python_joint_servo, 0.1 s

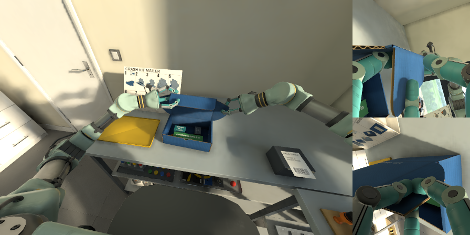R joints 85 47 -83 86 -80 58 -27, 621 -149 1031, 30 71 -63, -64 -34 -69, 0, tips 0 -5 146, 6 3 146, -9 6 146. L joints 47 42 -39 100 -85 39 -40, 608 100 1090, 49 -87 -7, 19 3 98, 31, tips 0 24 146, 22 -8 146, -20 -10 146. Torso joints 370. Base. Head 9 42. Camera 108 14 1411, 73 12 -67, 16 -99 0
right.servo_j([1.475, 0.828, -1.447, 1.504, -1.404, 1.009, -0.475])
right.gripper.move(0.000)
right.move_thumb(0.000, -0.005, 0.146)
right.move_index(0.006, 0.003, 0.146)
right.move_middle(-0.009, 0.006, 0.146)
left.servo_j([0.828, 0.739, -0.686, 1.744, -1.477, 0.673, -0.695])
left.gripper.move(0.031)
left.move_thumb(0.000, 0.024, 0.146)
left.move_index(0.022, -0.008, 0.146)
left.move_middle(-0.020, -0.010, 0.146)
torso.move(0.370)
base.move(0.000, 0.000, 0.000)
head.move(0.166, 0.733)

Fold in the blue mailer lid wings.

right.servo_j([1.476, 0.828, -1.447, 1.503, -1.404, 1.011, -0.474])
right.gripper.move(0.011)
right.move_thumb(0.000, 0.011, 0.136)
right.move_index(-0.015, -0.009, 0.130)
right.move_middle(0.011, -0.007, 0.131)
left.servo_j([0.934, 0.734, -0.727, 1.638, -1.400, 0.839, -0.520])
left.gripper.move(0.037)
left.move_index(0.024, -0.007, 0.145)
left.move_middle(-0.023, -0.019, 0.148)
